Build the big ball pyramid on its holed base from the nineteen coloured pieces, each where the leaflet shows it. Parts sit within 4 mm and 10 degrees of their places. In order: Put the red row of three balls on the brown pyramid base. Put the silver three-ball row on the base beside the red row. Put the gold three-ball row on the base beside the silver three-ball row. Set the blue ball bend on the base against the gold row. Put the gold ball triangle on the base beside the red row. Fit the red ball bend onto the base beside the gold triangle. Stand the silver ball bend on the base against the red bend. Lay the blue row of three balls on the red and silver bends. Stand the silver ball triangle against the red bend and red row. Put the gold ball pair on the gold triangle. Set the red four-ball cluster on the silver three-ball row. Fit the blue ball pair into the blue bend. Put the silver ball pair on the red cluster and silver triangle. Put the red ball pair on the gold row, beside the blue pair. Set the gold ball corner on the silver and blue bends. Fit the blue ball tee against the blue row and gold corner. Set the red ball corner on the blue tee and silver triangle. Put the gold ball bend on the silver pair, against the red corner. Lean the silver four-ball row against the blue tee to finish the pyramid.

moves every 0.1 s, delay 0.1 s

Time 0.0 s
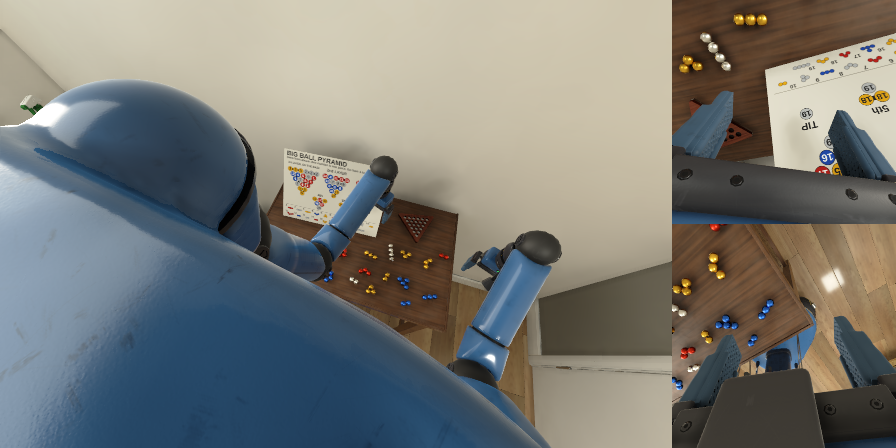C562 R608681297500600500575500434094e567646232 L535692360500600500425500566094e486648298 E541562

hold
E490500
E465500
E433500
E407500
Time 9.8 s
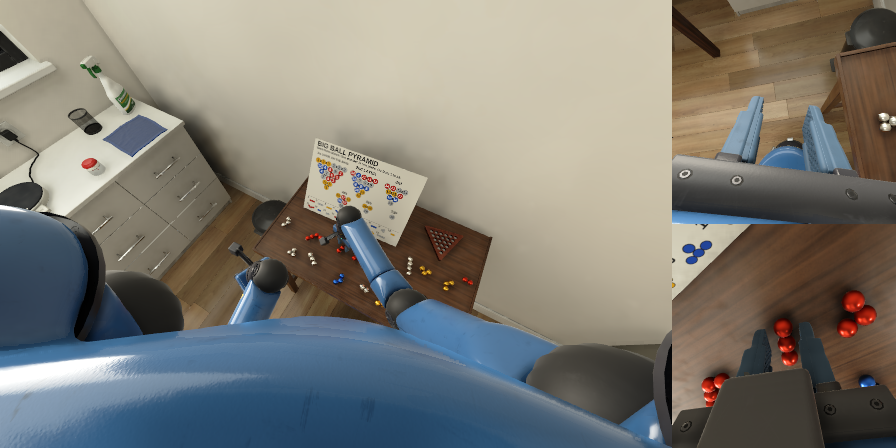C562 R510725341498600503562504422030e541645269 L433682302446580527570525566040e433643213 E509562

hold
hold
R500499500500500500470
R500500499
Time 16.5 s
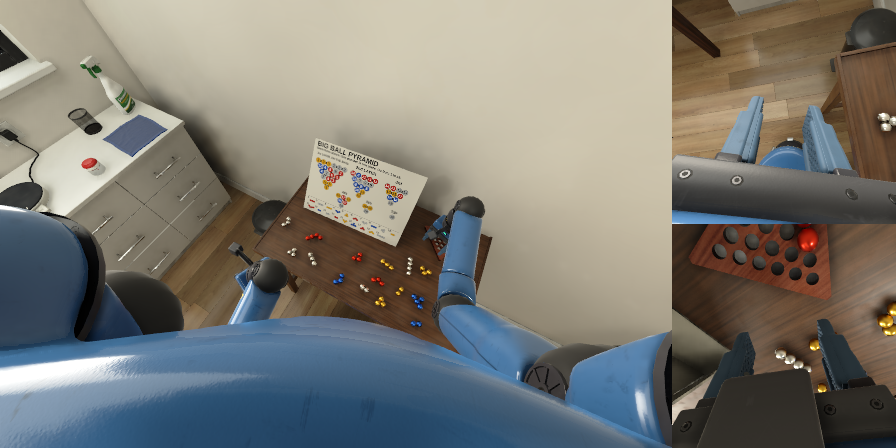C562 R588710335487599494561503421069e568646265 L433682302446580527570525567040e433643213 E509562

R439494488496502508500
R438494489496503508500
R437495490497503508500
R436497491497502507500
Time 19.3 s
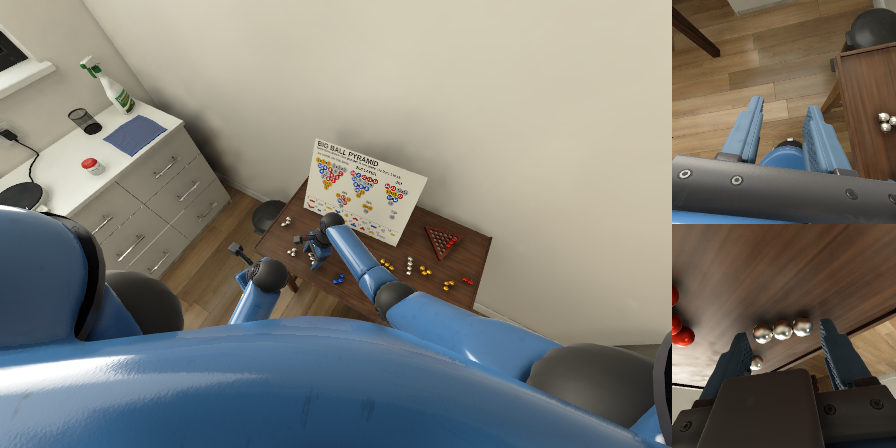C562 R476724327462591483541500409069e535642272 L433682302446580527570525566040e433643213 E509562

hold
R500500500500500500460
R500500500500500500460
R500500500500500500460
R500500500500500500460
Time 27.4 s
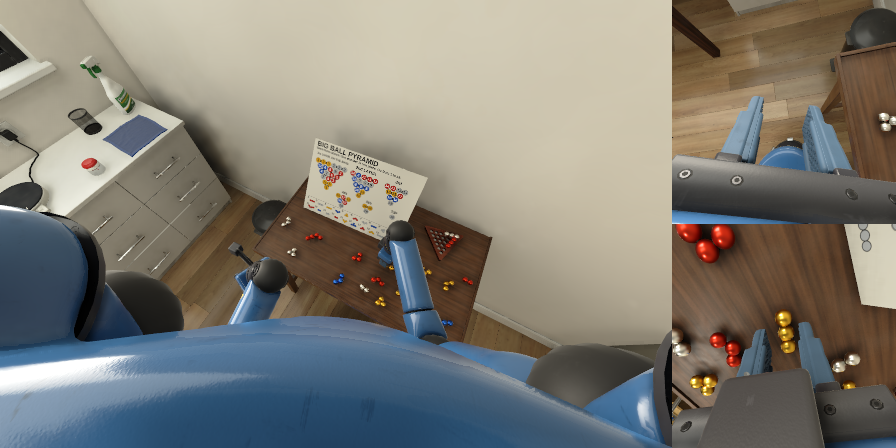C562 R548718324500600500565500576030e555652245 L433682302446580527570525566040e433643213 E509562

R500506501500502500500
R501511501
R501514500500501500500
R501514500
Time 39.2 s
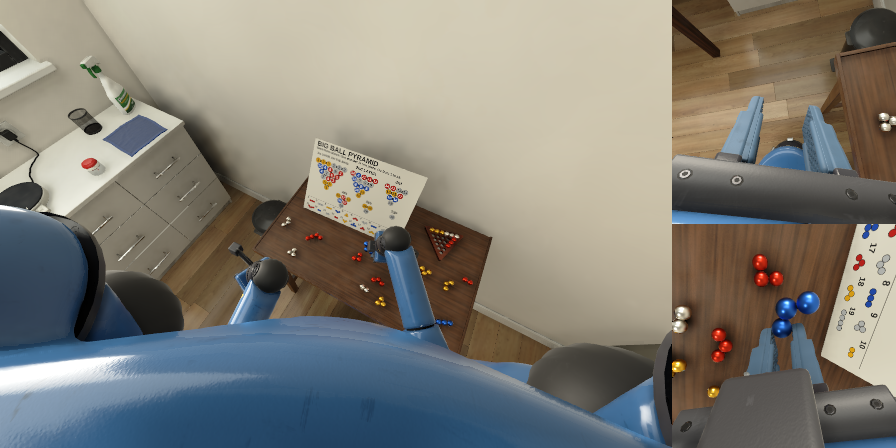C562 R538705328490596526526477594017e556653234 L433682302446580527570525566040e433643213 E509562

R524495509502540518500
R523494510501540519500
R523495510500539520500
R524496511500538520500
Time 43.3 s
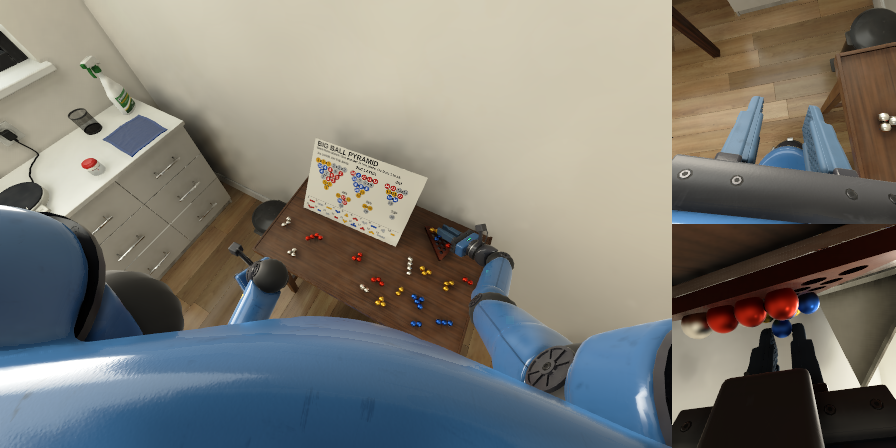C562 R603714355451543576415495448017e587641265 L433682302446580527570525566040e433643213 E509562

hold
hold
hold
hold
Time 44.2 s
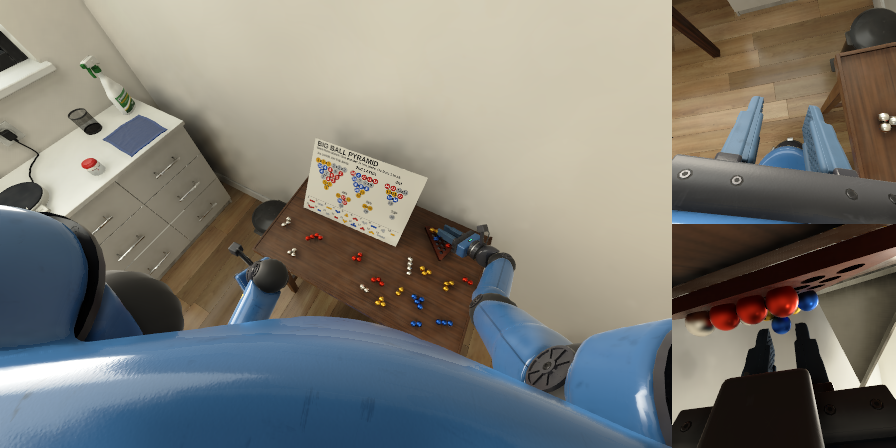C562 R605713353451543575415494448023e586643263 L433682301446580527570525566040e433643213 E509562

R499489475494500496500
R490488472492499493500
R479488471490498490500
R471490471489496488500
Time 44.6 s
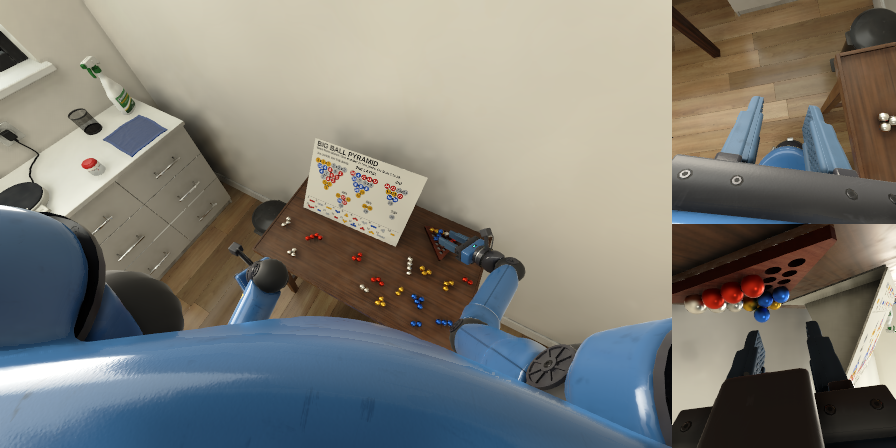C562 R602708343454555570415496447046e576649253 L433682302446580527570525567040e432643213 E509562

R467493472490494486500
R464496472491493485500
R463497472491491485500
R464498471491490485500
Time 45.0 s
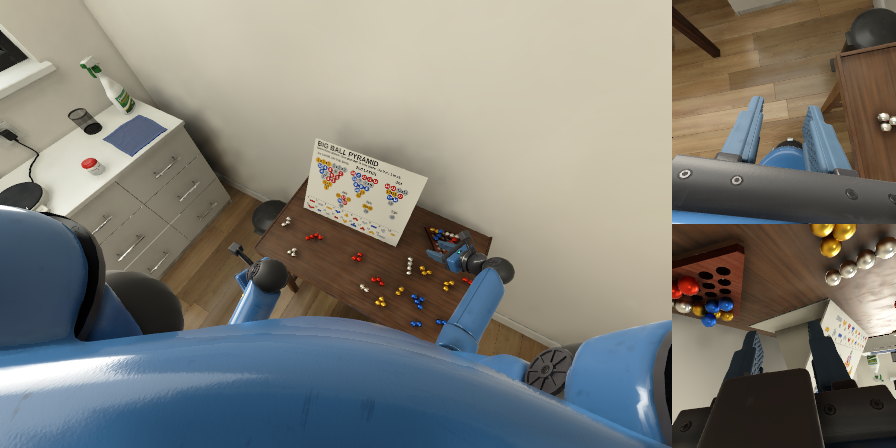C562 R587706330463574556420505440046e559653238 L433682302446580527570525566040e433643213 E509562

R466499471491489485500
R466499471491488486500
R465500472491488486500
R464501471491487486500
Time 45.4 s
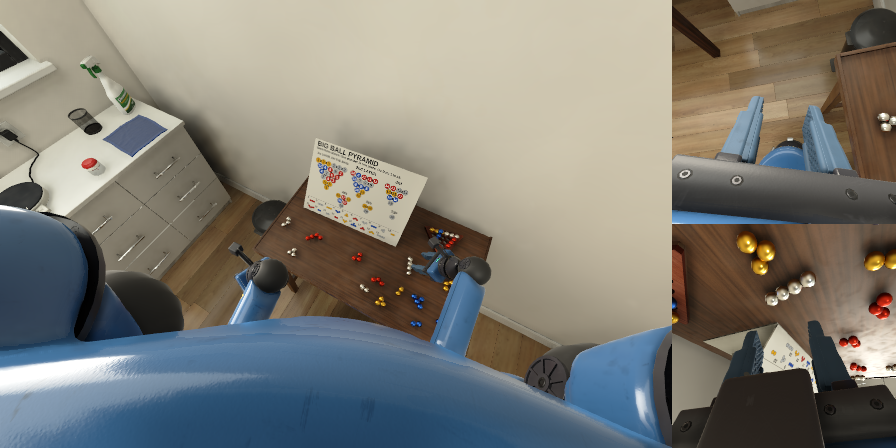C562 R572705317474588539434513426046e550652225 L433682302446580527570525567040e433643213 E509562

R465503470491487487500
R466505470490487488500
R465507469489487489500
R466509469489488490500
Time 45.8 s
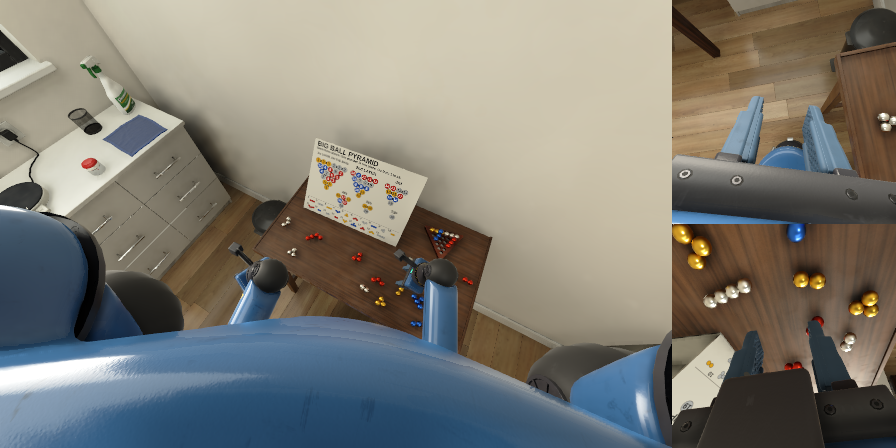C562 R556707304487597521453513413046e552650213 L433682302446580527570525567040e433643213 E509562

R469512471489489491500
R473515475490491493500
R480517481491493496500
R487516488493496498500
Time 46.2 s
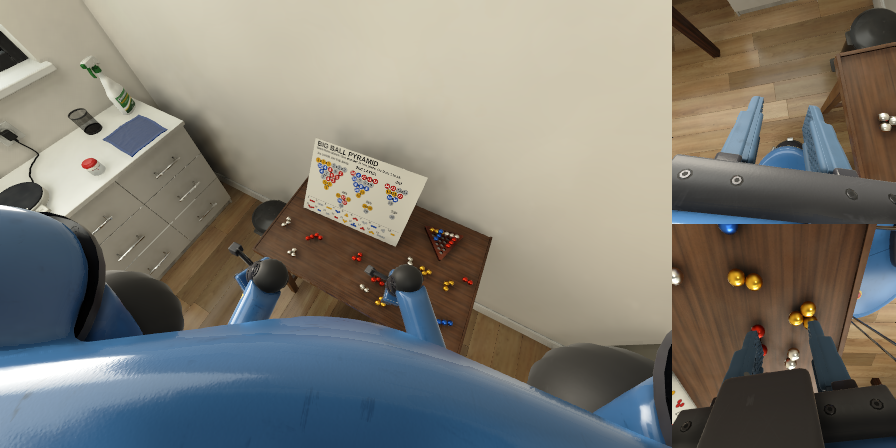C562 R543713292499600505468504405046e561649210 L433682302446580527570525566040e433643213 E509562

R493513494496498499500
R497508497
R499503499
hold
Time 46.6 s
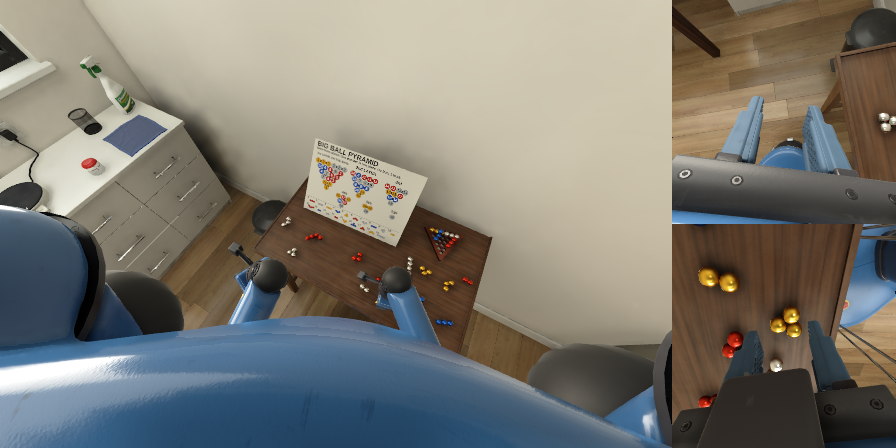C562 R540717289500600500471500404046e562650212 L433682302446580527570525566040e433643213 E509562

hold
R500507500
R500513500
R500515500
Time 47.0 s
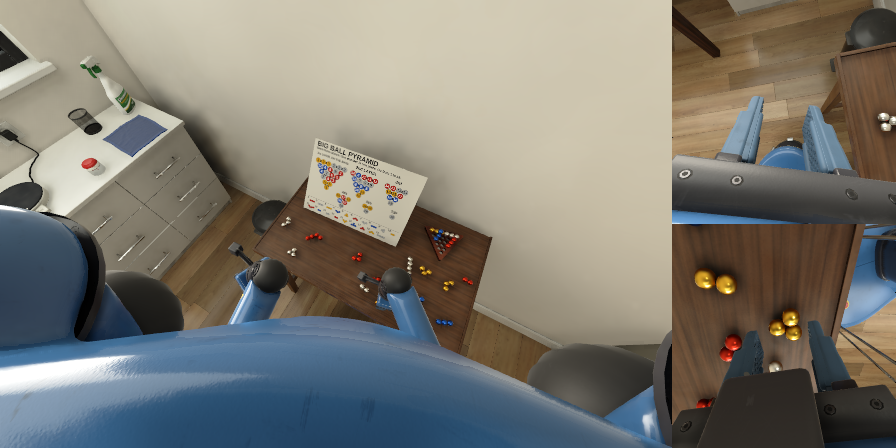C562 R540720289500600500471500404046e562650213 L433682302446580527570525566040e433643213 E509562

R500514500500501500500
R500511499
R500506500
R500503500
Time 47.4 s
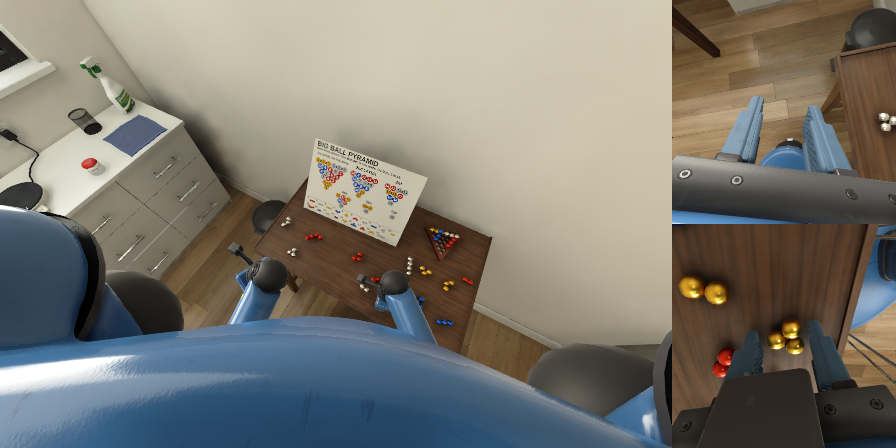C562 R540725289500600500470500405046e562650214 L433682302446580527570525566040e433643213 E509562

hold
hold
R500499500500500500460
R500499500500500500460
R500500500500500500460
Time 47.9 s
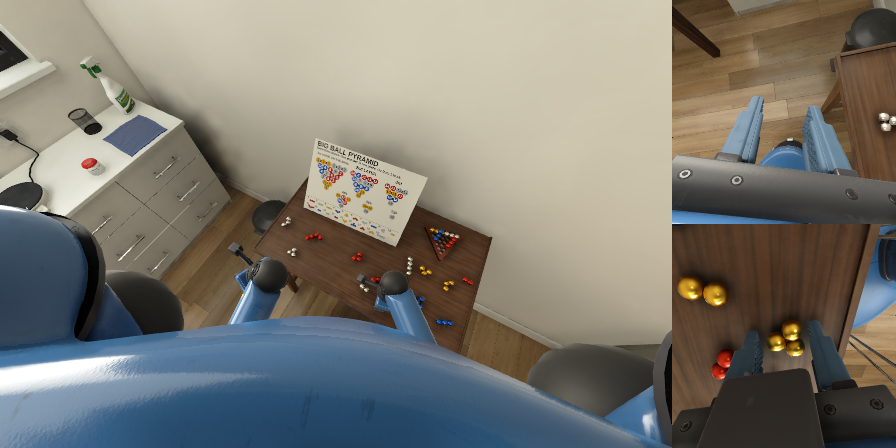C562 R540726289500600500470500405044e562650214 L433682302446580527570525566040e433643213 E509562

R500500500500500500460
R500500500500500500490
R500500500500500500490
R500500500500500500490
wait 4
R500493500
R502485501500499500500
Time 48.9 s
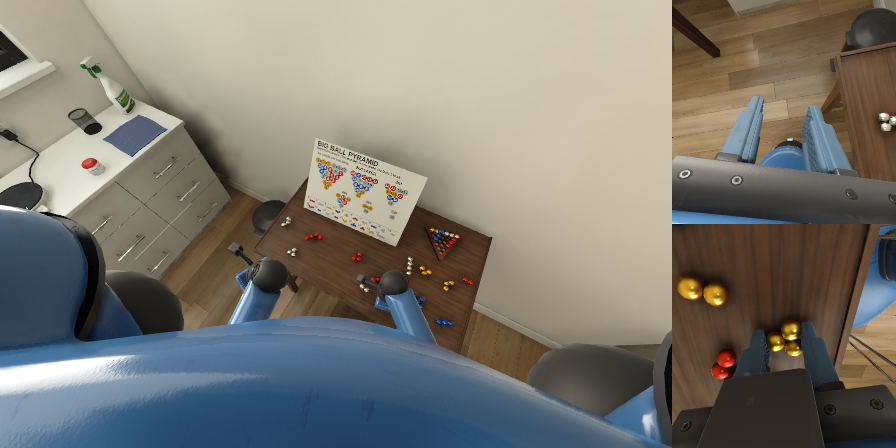C562 R540726289500600500470500405034e562650214 L433682302446580527570525566040e433643213 E509562

R508476507500496500500
R516470513500492500500
R527472521500487500500
R537478528500483500500
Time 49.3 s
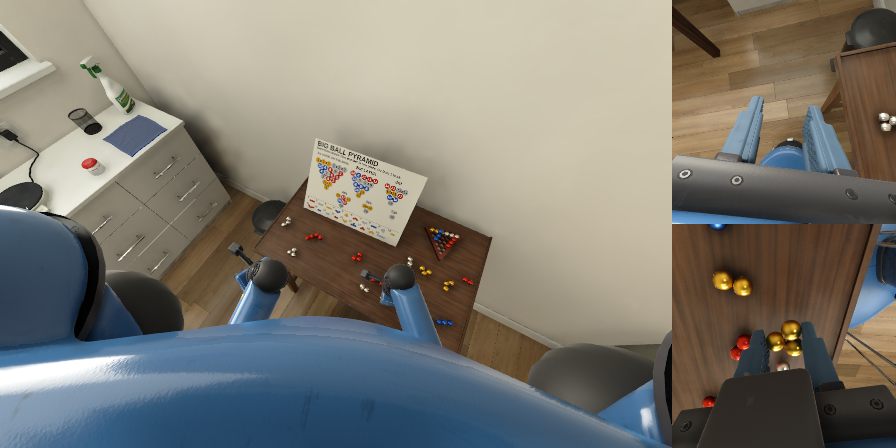C562 R544716292500600500476500403034e560650214 L433682302446580527570525566040e433643213 E509562

R542485532500480499500
R543490534500480499500
R543494533500480499500
R543496531500479499500
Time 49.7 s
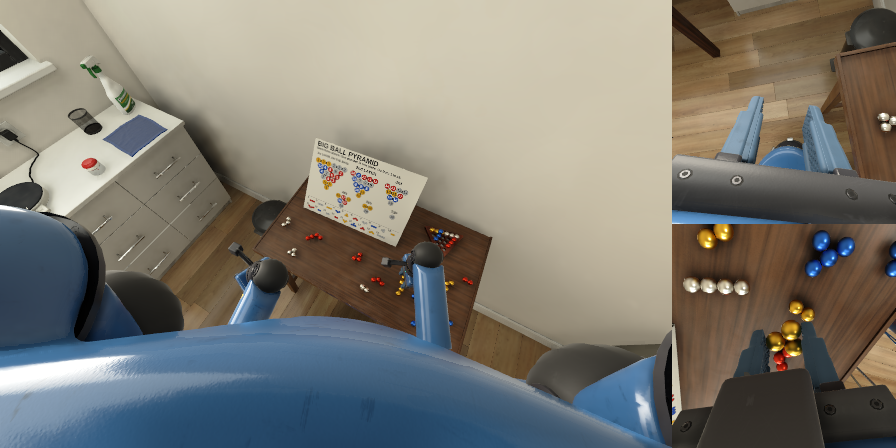C562 R564708307499600500508500400034e555653229 L433682302446580527570525566040e433643213 E509562

R543497532500479499500
R543497534500480499500
R543499535500480499500
R543502534500480499500
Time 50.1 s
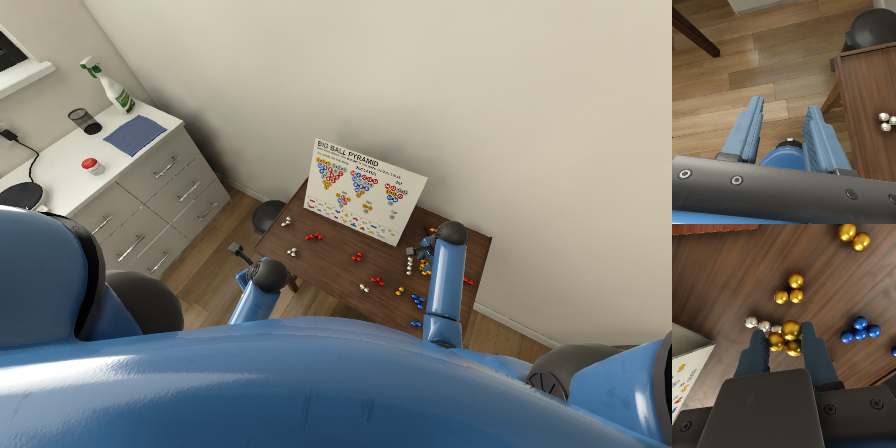C562 R581707319499600500535500406034e558652243 L433682302446580527570525566040e433643213 E509562

R540507532500481499500
R536512529501483500500
R526517521501488500500
R515519512500492499500
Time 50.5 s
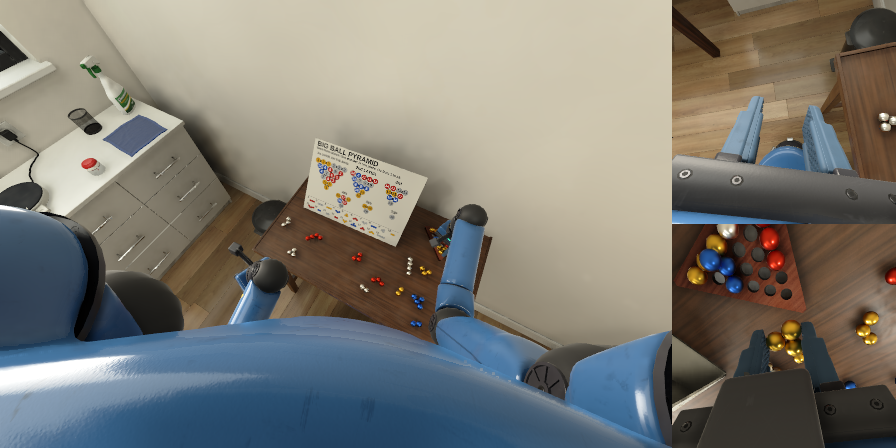C562 R598710333499600500561500421034e567648260 L433682301446580527570525566040e433643213 E509562

R507516505500496499500
R502511502
R499506500
R499501500
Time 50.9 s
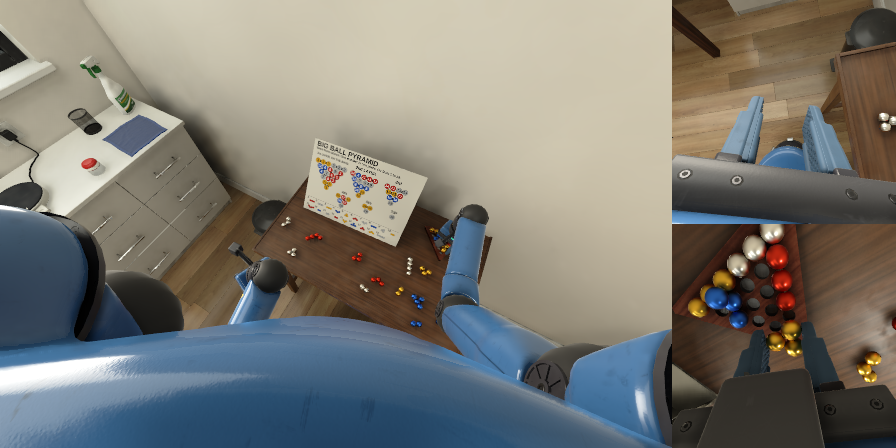C562 R603718336500600499566500425034e570646265 L433682302446580527570525566040e433643213 E509562

hold
hold
R500505499
R500509499500499500500
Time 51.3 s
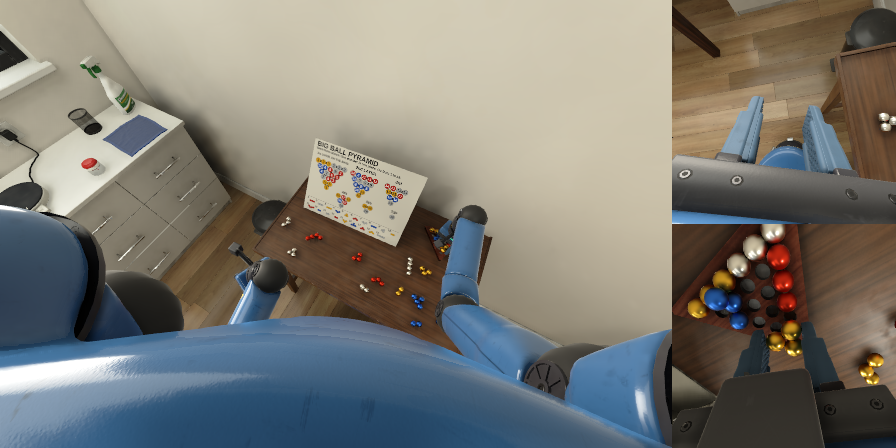C562 R603718337500600500566500425034e570646265 L433682302446580527570525566040e433643213 E509562

R501508500
R501505501
R501503501
R500502500500500500515
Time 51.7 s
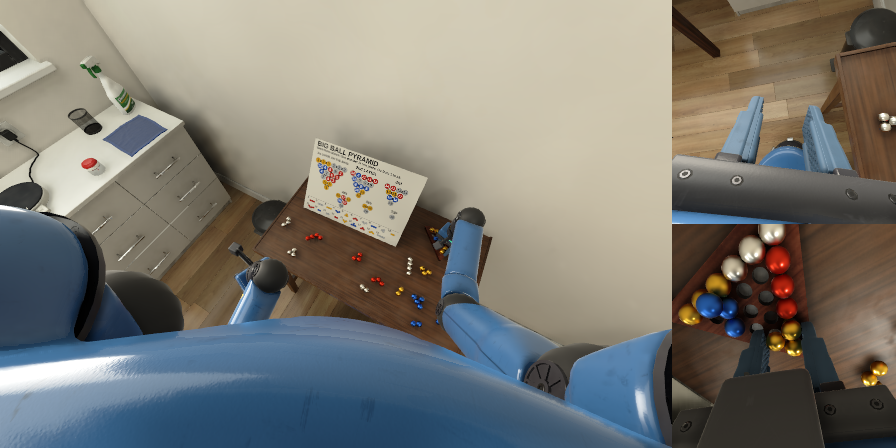C562 R603722337500600500567500426034e570646266 L433682302446580527570525566040e433643213 E509562

R500500500500500500506
hold
hold
hold
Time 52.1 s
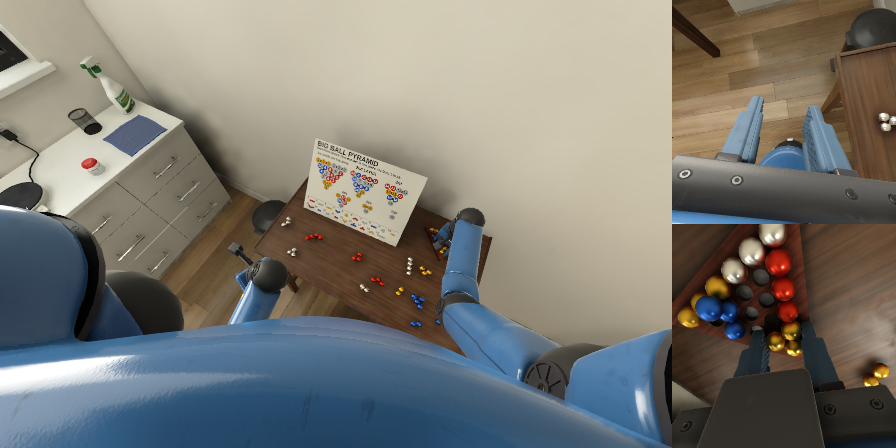C562 R603722337500600500567500426035e571646266 L433682302446580527570525566040e433643213 E509562

hold
hold
hold
R500493500
R498484499500499500490
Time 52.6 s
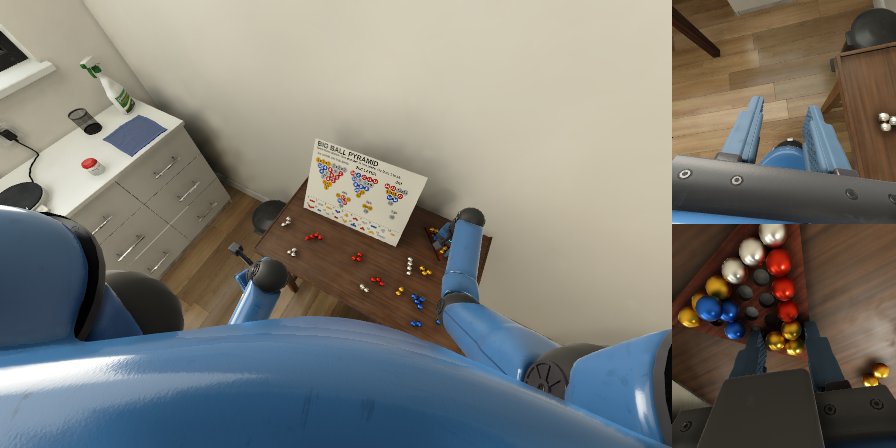C562 R603722337500600500567500426040e571646266 L433682302446580527570525566040e433643213 E509562

R490474494503494500500
R481469487506487501500
R471475479508480501500
R465485473510475501500
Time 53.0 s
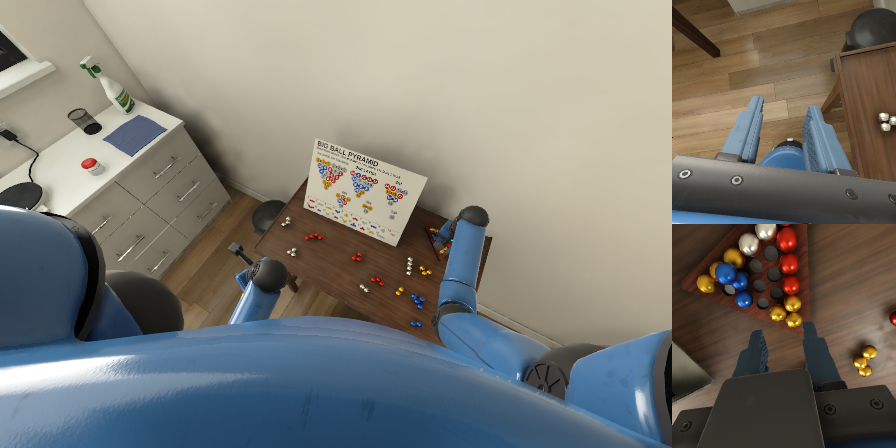C563 R597710333499600506577504436030e564650253 L433682301446580527570525566040e433643213 E509562

R463491472512473500500
R463494473512472499500
R463497473512472498500
R462498473513473497500
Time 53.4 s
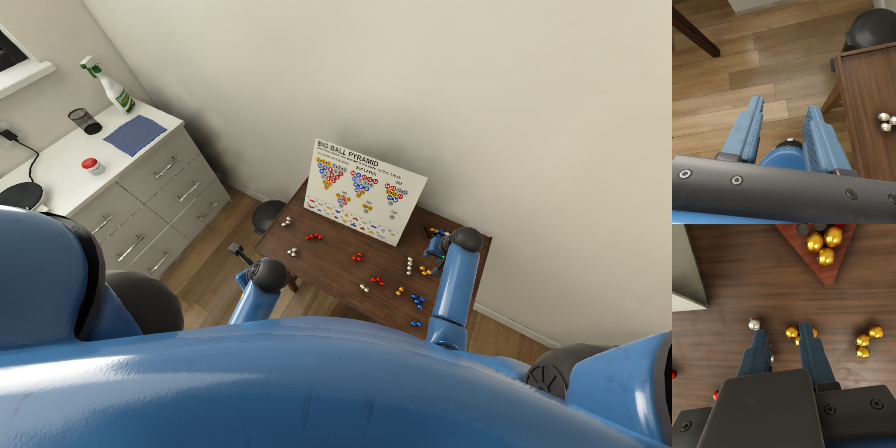C562 R583706323495598520594511468030e557653237 L433682302446580527570525567040e433643213 E509562

R462500473514473496500
R462502474514473494500
R461503474514474493500
R461504475515475492500
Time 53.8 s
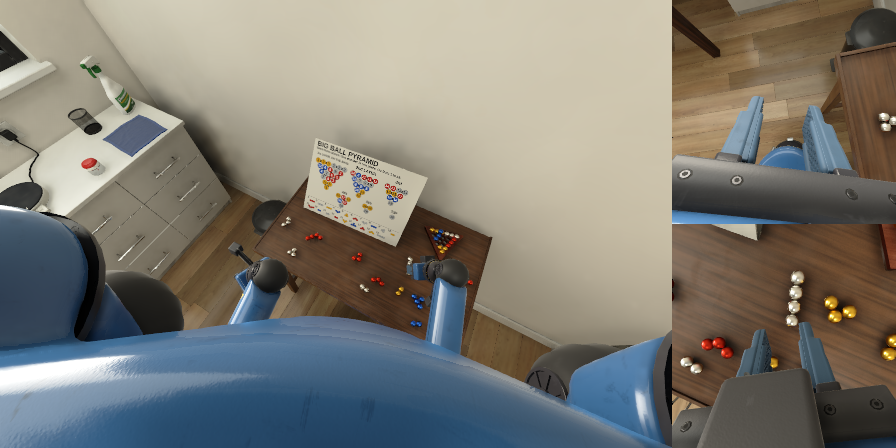C562 R566706311490592537599506512030e550650212 L433682302446580527570525566040e433643213 E509562

R462507478515477492500
R464511482513479492500
R470516491511483493500
R477519499508489495500
